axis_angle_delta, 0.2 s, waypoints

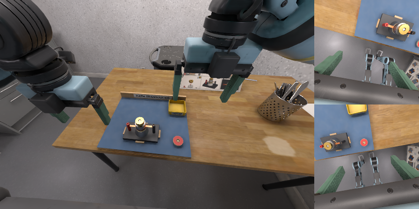R 423 -89 302, 0 0 -100, 0 -100 0, 110. L 378 212 242, 0 0 -100, 0 -100 0, 110. Base. Camera 221 6 476, 69 4 -72, 6 -100 0

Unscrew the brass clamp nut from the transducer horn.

right position: -0.1 -0.1 0.0
left position: -0.1 -0.1 0.1; rotation: 0.49 -0.87 -0.08 0.1
base: 1.8 1.7 -1.8
